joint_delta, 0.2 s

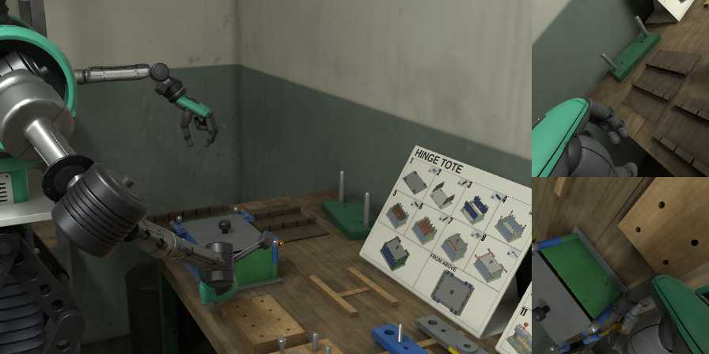R joints 29 67 -72 102 130 -28 62, 355 -127 83, 0 100 -3, 34 -2 -94, 5, tips 15 36 123, 24 56 125, 6 56 125, -10 43 56, -22 42 51. L joints 34 69 -34 87 84 -55 -19, 515 410 203, 0 1 -100, -91 42 0, 31, tips 15 -24 124, 23 -70 125, 6 -70 125, -10 -40 66, -21 -39 60. Torso joints 420. Base. Camera -39 -1276 664, 39 87 -31, 91 -41 0

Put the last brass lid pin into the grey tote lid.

R507492490506482511520495t499507497i500498499m500495498r500500500l500500500 L500500500500500500500499t500500500i500500500m500500500r500500500l500500500 B500500500
